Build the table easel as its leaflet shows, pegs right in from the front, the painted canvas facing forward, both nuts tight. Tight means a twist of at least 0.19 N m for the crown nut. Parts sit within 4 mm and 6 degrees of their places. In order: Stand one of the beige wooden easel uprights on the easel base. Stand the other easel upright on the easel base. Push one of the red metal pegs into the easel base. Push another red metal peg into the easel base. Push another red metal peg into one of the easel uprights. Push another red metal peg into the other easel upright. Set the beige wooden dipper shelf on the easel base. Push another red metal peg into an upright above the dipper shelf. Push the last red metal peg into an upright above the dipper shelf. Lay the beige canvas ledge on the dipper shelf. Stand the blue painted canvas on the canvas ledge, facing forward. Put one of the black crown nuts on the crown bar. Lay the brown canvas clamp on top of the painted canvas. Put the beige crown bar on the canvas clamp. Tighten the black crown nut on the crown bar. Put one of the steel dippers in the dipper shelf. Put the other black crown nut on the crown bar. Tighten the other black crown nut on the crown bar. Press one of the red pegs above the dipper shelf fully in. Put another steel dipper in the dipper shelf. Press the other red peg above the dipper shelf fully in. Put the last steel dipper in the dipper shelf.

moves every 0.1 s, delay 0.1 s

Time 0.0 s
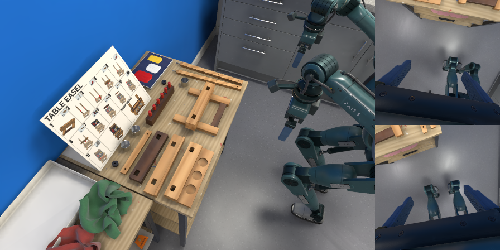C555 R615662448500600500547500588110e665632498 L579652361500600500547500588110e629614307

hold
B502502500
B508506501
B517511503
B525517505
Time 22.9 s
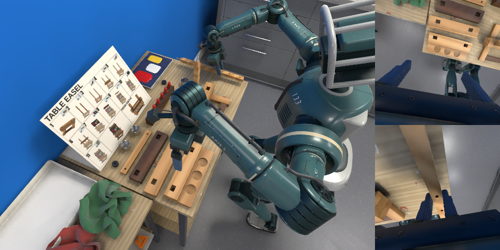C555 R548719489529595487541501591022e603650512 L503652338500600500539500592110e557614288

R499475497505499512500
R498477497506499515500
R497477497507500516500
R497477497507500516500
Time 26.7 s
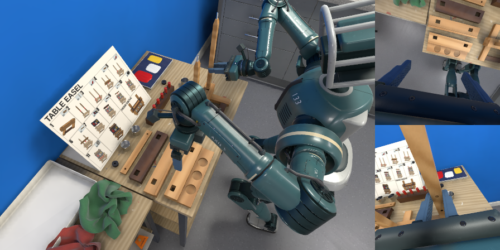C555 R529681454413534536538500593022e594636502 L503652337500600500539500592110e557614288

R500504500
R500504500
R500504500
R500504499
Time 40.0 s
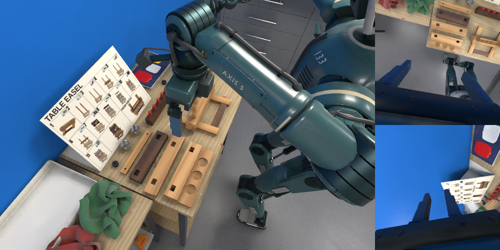C555 R495647498403521485526588460030e619615519 L503610338500600500539500592110e557572288

R482485496453514498500
R483487496453514498500
R484492496452513497500
R485494496452513496500e488507496
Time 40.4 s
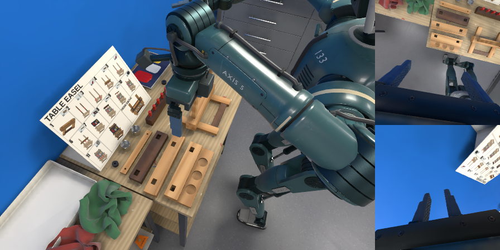C555 R488642497402517491516546413030e615616518 L503610338500600500539500592110e557572288

R487498494451513494500e487507496
R488501493452512493500e488507496
R489504491452512492500
R490508488452512491500
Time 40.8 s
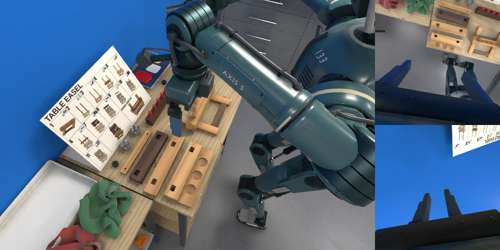C555 R482642494402521496499474403030e609619516 L503610337500600500539500592110e557572288

R491512488454512490500e487509494
R493520489455513488500e488513494
R494527490457514486500e488513493
R495534492459515484500e487514492
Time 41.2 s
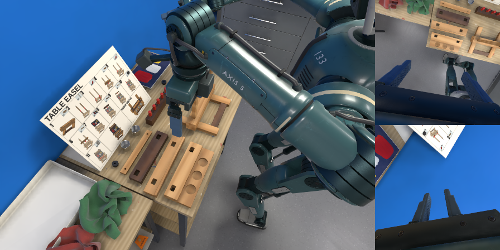C555 R479650488407537495470418452030e602624512 L503610338500600500539500592110e558572288

R497542492460515482500e487517491
R501548490462515481500e487519490
R503546487464515481500e489518490
R506543484466514481500e490518490
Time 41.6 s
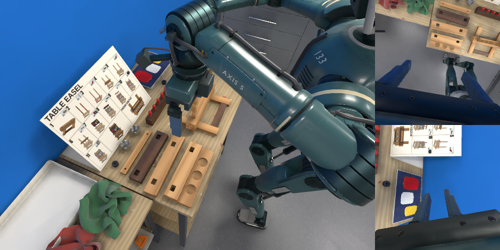C555 R478667485417555489445417504030e597630509 L503610338500600500539500592110e558572288

R507540481469512481500
R508536479471511482500
R510533479473511483500
R510528480476510484500
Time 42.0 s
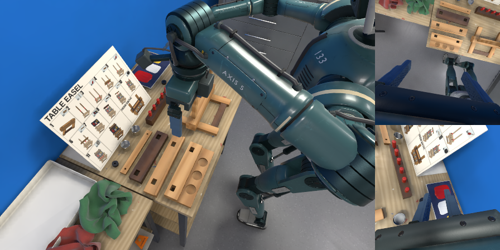C555 R481683476431568474430448549030e593638505 L503610338500600500539500592110e557572288

R509524480478508485500
R508520482481506487500
R507516484484505490500
R506512487486505491500
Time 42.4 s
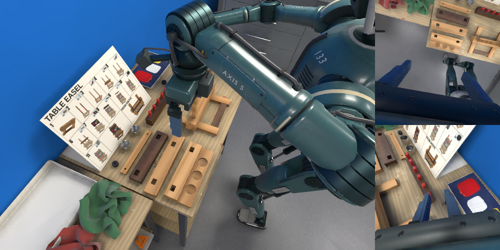C555 R486694467443571458430485570030e591645500 L503610337500600500539500592110e557572288

R505509489489504493500
R504507492493502495500
R502504495496501497500
R501501498498501499500
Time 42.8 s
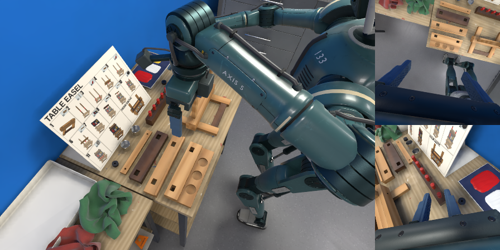C555 R487697464447570452432499574030e591648499 L503610338500600500539500592110e557572288

hold
hold
hold
R498504500500500500503
R496510499
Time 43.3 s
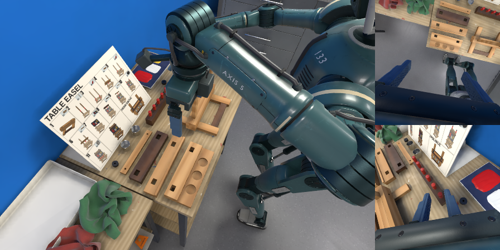C555 R487697463446569452433500574030e591648498 L503610338500600500539500592110e557572288

R494518496500499500495
R492523495
R492525495e489508484
R493524495
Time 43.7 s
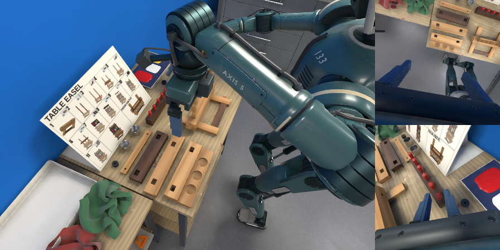C555 R484707462447569451432500573028e586652492 L503610337500600500539500592110e557572288

R495519496
R497515497
R498510498
R499506498
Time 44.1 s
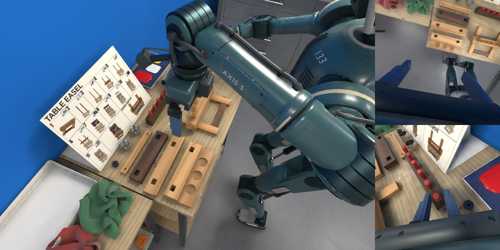C555 R483713460447569451432500573028e584654488 L503610338500600500539500592110e557572288

hold
hold
R500500501500500500472
hold
hold
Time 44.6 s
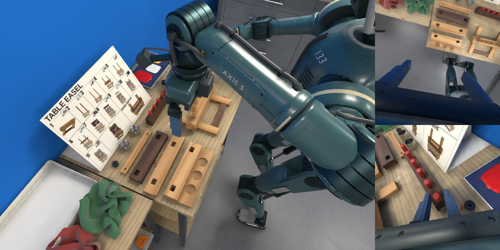C555 R482714460447569451432500573028e584655487 L503610338500600500539500592110e557572288

hold
hold
hold
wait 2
R500496500
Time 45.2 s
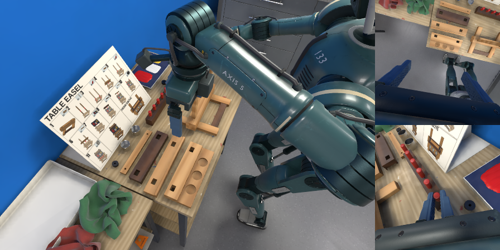C555 R482714460447569451432500573013e584655486 L503610337500600500539500592110e557572288

R500491500
R500484500
R500478500
R502475503502499500500
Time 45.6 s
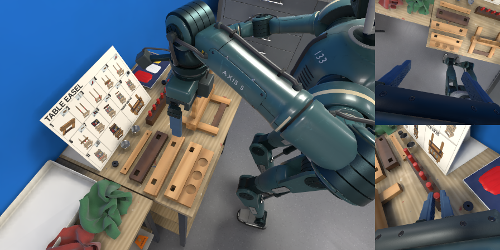C555 R482709460447569451432500573013e584654488 L503610338500600500539500592110e557572288

R506474509503498500500
R514477520506495501500e512483522
R520481529509492502500
R525484536511490502500
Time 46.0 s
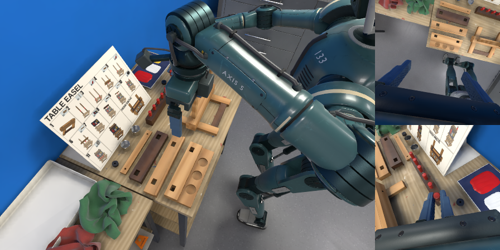C555 R487699466448572454429494570013e588648496 L503610337500600500539500592110e557572288

R528486538513488502500
R530489536513488502500
R530493529513488501500
R530496518514488502500e523488517
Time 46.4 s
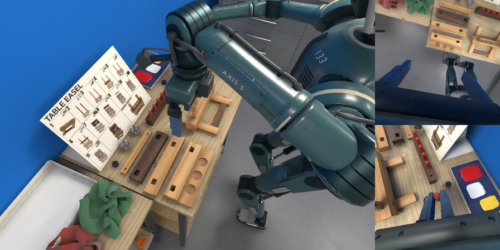C555 R499693482453579460419479554013e598642506 L503610338500600500539500592110e557572288

R531498508514488502500e524488516
R531499503513488502500e524490514
R530500503513488502500
R529500503514488502500
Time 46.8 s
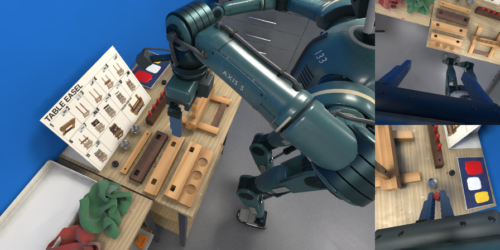C555 R512692485457585469412467533013e608638513 L503610337500600500539500592110e557572288

R530500503514489502500
R530499503513489502500
R529499502513488502500
R527500500514488502500
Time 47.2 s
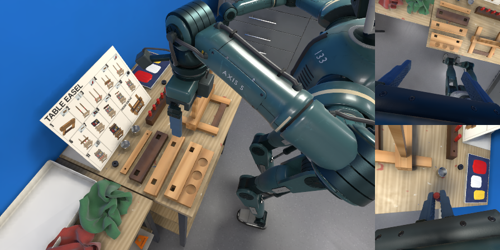C555 R525692487458588480409459510013e619634517 L503610337500600500539500592110e557572288

R525502497514488502500
R522503492513488502500
R519504487513488501500
R518505486514488501500
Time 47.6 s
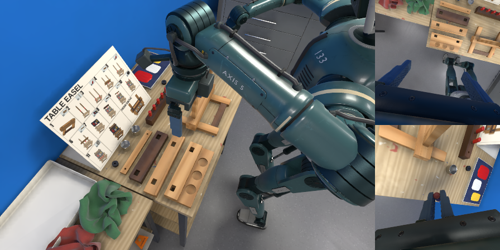C555 R536693485458590490411457485013e627632519 L503610338500600500539500592110e557572288

R517505485514488502500
R517506484514488502500
R516505484513488502500
R515505484513489502500e497501500
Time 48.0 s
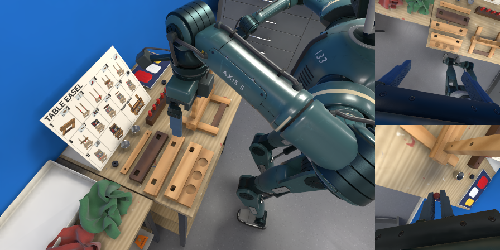C555 R544695477456590503419461457013e628633519 L503610338500600500539500592110e557572288

R515505484514489502500
R515504484514488502500
R515505483513488502500
R513507481513488503500
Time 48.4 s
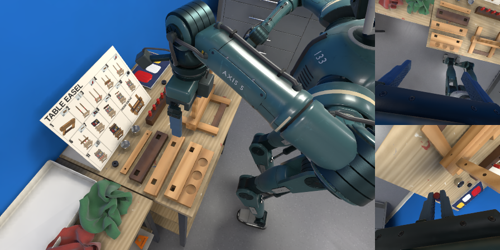C555 R551697470451586513429469436013e626635519 L503610337500600500539500592110e557572288

R511511478514488502500
R507516475514488502500
R504521472514488502500
R503523470513489502500
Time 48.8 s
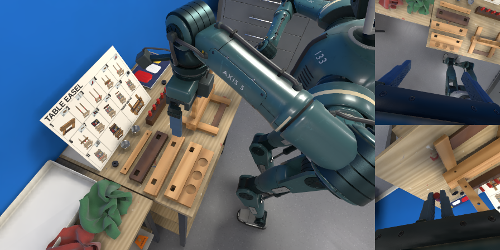C555 R554703461446582520442480421013e619641516 L503610338500600500539500592110e557572288

R502522469513489502500
R501522471513489502500
R500522474511490502500
R498521482508493502500
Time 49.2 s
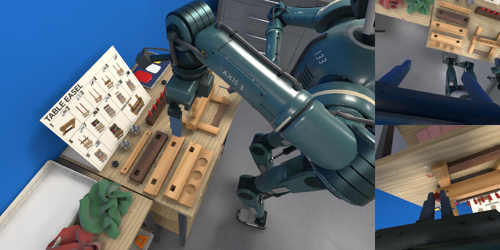C555 R554713449439575526456496410013e606652507 L503610337500600500539500592110e557572288

R497519491505496501500
R495514498502498500500
R494509501
R494504502
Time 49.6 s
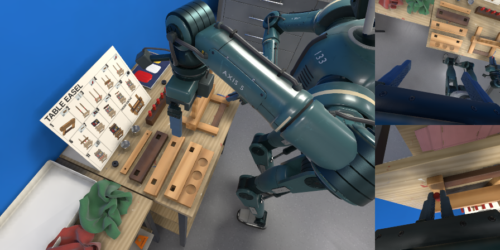C555 R553720445437573527461501408013e602658501 L503610338500600500539500592110e557572288

R496502502
hold
R499500501
hold
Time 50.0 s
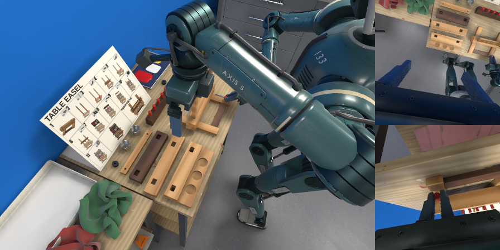C555 R551721446437573527461501408013e602658501 L503610338500600500539500592110e557572288

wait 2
R499501500
R497502500501499501500
R496501501
R497500501
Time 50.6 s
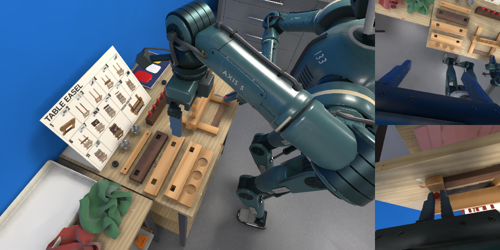C555 R550721446436572527461501408013e601658501 L503610338500600500539500592110e557572288

R496499502
R496499502
R496500501
R496500501
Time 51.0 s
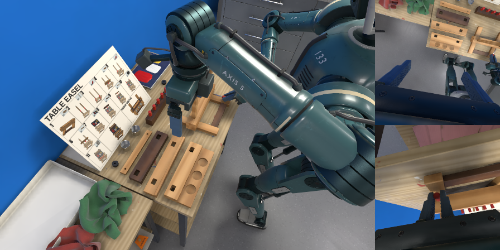C555 R549721447436572527462501408013e601657501 L503610338500600500539500592110e557572288

R496500501
R497500501
R500500500
hold
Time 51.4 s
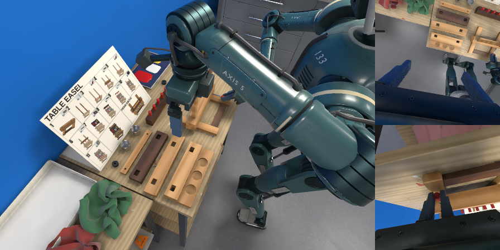C555 R548721447436572527462501408013e601657501 L503610337500600500539500592110e557572288

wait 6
R500501500
R500501501
hold
R499501501500500499500
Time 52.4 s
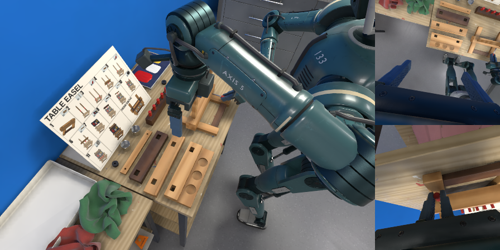C555 R548721447436572527462501408013e601657501 L503610337500600500539500592110e557572288

hold
R498501501
hold
R497501501
hold
R497500501
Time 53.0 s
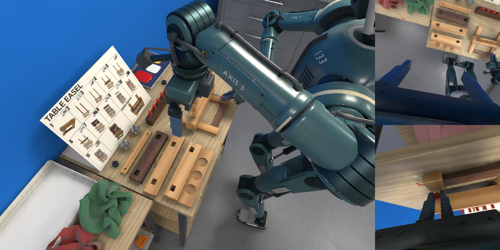C555 R547721447436572527462501408013e601657501 L503610337500600500539500592110e557572288

R497500501
hold
R498501501
hold
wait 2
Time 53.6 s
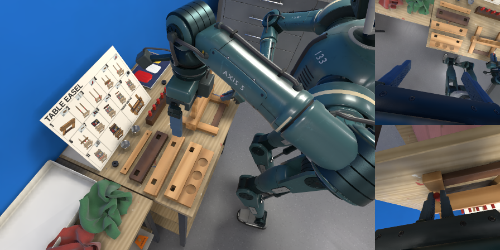C555 R547721447436572527462501408013e601657501 L503610337500600500539500592110e557572288

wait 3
R500500500
R501500500
hold
R500500500
R499500500
R497499501
hold
R497500501
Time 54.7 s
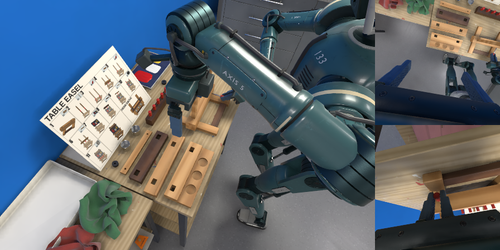C555 R547721447436572527462501408013e601657501 L503610337500600500539500592110e557572288

R498500501
R498500501
R498500501
R498500501
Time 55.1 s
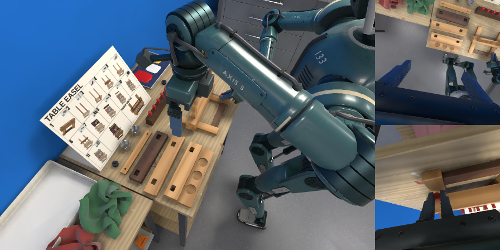C555 R546721448436572527462501408013e601656501 L503610338500600500539500592110e557572288

R498500501
R498499501
hold
R500500500
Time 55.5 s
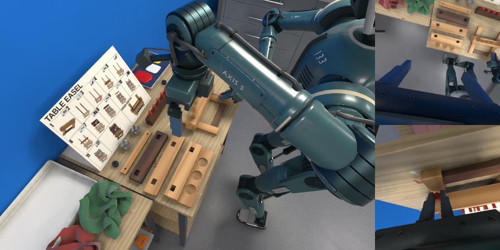C555 R545720448436572527462501408013e600656501 L503610338500600500539500592110e557572288

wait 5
R499500500
R497500501
R496500502
R496501502
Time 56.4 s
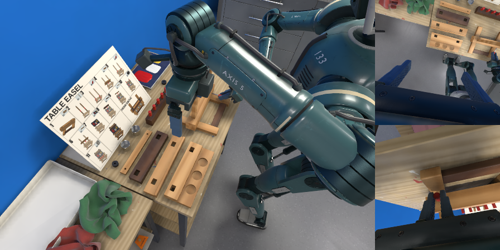C555 R544720449436572527462501408013e600656501 L503610338500600500539500592110e557572288

R496501502
R495500501
R495499502
R495499502
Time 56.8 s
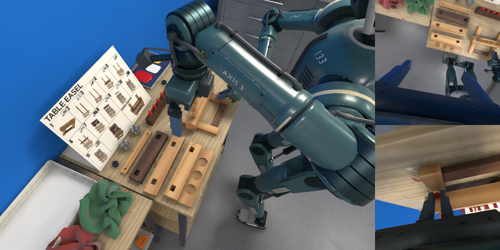C555 R542721449436572527462501408013e600655501 L503610338500600500539500592110e557572288

R495500502
R495500502
R495500502
R495500502
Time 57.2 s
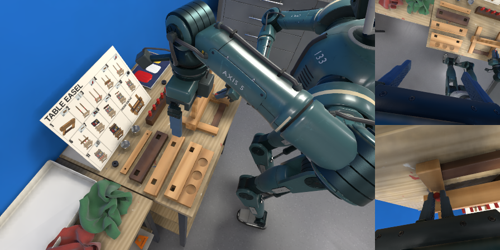C555 R540721450436572527462501408013e599655501 L503610338500600500539500592110e557572288

R495500502
R495500502
R496500501
R498500501
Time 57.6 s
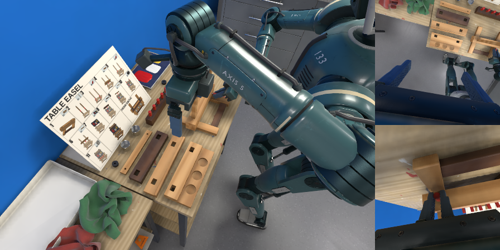C555 R538721451436572527462501408013e599654501 L503610338500600500539500592110e557572288

R499500500
R498500500
R498500500
R498500501
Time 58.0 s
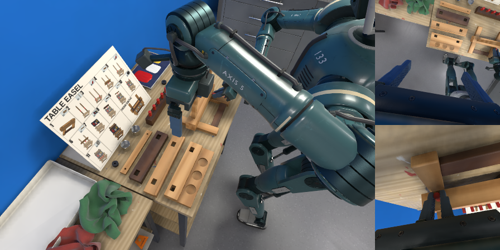C555 R537721451436572527462501408013e599654501 L503610338500600500539500592110e557572288

hold
hold
hold
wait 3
R500500500500500500515
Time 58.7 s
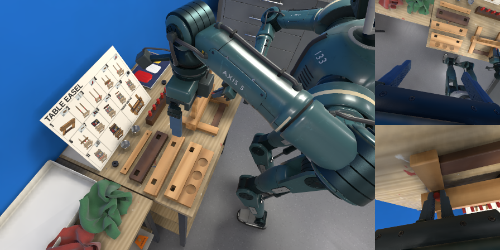C555 R537721452436572527462501408013e599654501 L503610337500600500539500592110e557572288

R501500500
hold
hold
hold
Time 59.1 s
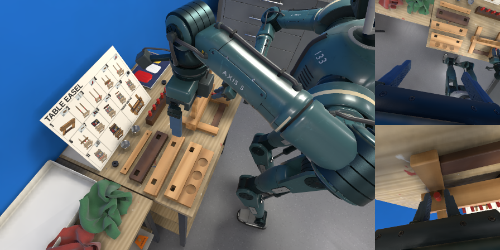C555 R537721452436572527462501408028e599654501 L503610338500600500539500592110e557572288

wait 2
L500500499
L498501496501499501500
L494503491503499502500
L490505484505498503500e505510488
L487508477507497503500e508513484
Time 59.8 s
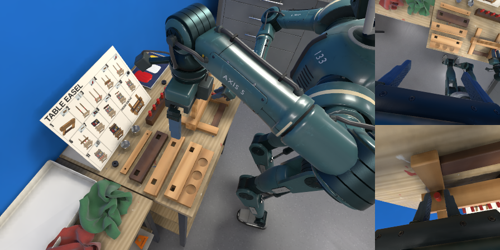C555 R537721452436572527462501408028e599654501 L501611335498600503538498592110e559575285

L485512473508497504500e509519480
L482517470509497505500e508526478
L480524469510498506500e508532477
L478530470511499507500e506538477
